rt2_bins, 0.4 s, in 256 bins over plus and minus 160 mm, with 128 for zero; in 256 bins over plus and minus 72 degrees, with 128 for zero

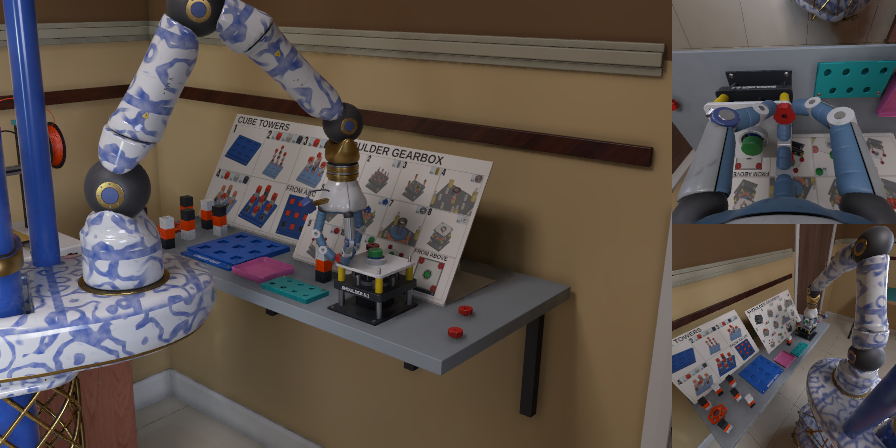R 454 -81 108, 0 0 -100, 14 99 0, 21, tips 0 -18 146, 17 9 146, -15 9 146. Base. Camera -137 -1352 583, 40 87 -28, 91 -41 0

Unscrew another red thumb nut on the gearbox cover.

0 128 128 128 128 128 211 245 128 129 128 128 128 128 128 128 128 128 128 128
